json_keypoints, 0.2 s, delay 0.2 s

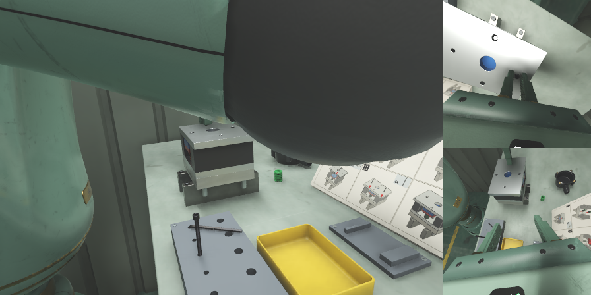R 511 -116 248, -23 67 -70, 95 32 0, 70. L 416 179 172, 0 0 -100, -19 98 0, 16. Base. Camera 265 -479 287, 26 92 -27, 95 -29 -7
{"right": {"points": [537.8, -197.1, 332.6, 468.2, -130.7, 248.0, 553.1, -102.0, 248.1]}, "left": {"points": [416.1, 178.9, 291.8, 412.1, 196.6, 171.9, 419.1, 161.5, 171.8]}, "base": [0.0, 0.0, 0.000]}

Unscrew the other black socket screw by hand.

{"right": {"points": [538.0, -197.2, 332.3, 468.3, -130.8, 247.8, 553.2, -102.1, 247.8]}, "left": {"points": [415.5, 178.4, 290.8, 426.8, 192.4, 170.8, 404.9, 164.1, 170.8]}, "base": [0.1, 0.2, 0.000]}
